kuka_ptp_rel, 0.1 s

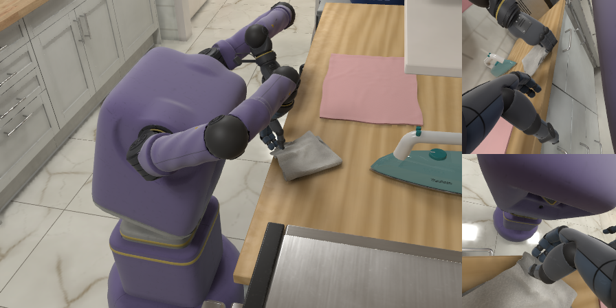R joints 143 25 -100 109 133 -79 -65, 439 -81 932, 34 -24 -91, -73 54 -42, 15, tips 16 25 106, 26 55 106, 7 55 106. L joints 133 49 -74 144 95 -78 52, 390 119 947, 7 8 -99, -69 72 1, 75, tips 17 5 106, 26 -85 107, 7 -85 107. Torso joints 130. Camera 656 -1144 1730, -25 76 -61, 96 27 -6

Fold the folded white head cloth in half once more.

R: PTP_REL {A1 -0.06, A2 0.13, A3 -0.03, A4 -0.12, A5 -0.05, A6 -0.14, A7 -0.20}
R: GRIP(16.0)
L: GRIP(75.5)
